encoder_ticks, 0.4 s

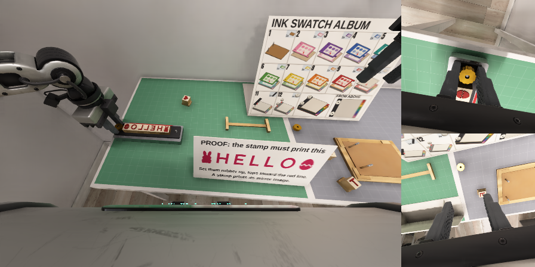R joints 101 78 -75 111 -78 113 -143, 355 -372 241, 0 0 -100, -3 -100 0, 47. L joints 99 69 -113 121 -95 76 -42, 361 284 44, 0 0 -100, 100 -8 0, 25. Torso joints 420. Base. Head 0 59. Camera 108 0 417, 52 0 -86, 0 -100 0
3198,2936,1191,3306,1161,3332,420,47,3178,2829,759,3428,969,2910,1568,25,420,0,0,2048,2049,2719

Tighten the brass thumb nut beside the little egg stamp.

3193,2940,1188,3311,1158,3324,419,47,3168,2826,759,3423,963,2903,1261,21,424,0,0,2048,2049,2718
